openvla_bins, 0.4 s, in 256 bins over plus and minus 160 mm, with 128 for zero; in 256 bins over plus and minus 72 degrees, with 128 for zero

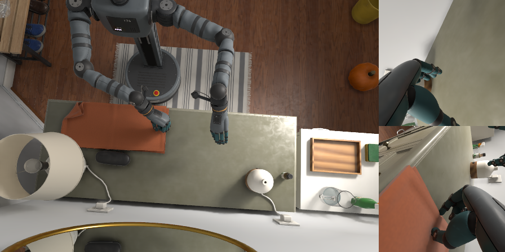R -133 16 1250, -8 68 73, 100 9 2, 15, tips 15 25 124, 16 67 124, 6 44 73, -10 40 65, -21 39 59. L 138 11 1159, 35 22 91, 25 -96 14, 96, tips 15 12 123, 21 -104 125, 4 -106 126, -13 -107 122, -28 -102 103. Camera 1259, 2 -14 -99

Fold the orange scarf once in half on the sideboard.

124 128 127 128 128 128 22 128 130 128 128 126 129 128 128 129 127 128 128 128 127 128 128 128 128 128 128 128 255 128 128 128 128 128 128 128 128 128 128 128 128 128 128 128
